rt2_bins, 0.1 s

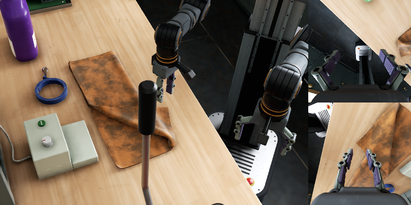R 427 -245 80, 4 2 -100, 95 -30 3, 40. L 599 84 204, 0 0 -100, 0 -100 0, 106. Camera 1313 58 1103, -61 -23 -75, -39 92 3

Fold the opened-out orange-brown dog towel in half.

0 128 128 128 128 128 128 159 128 128 128 128 128 128 0
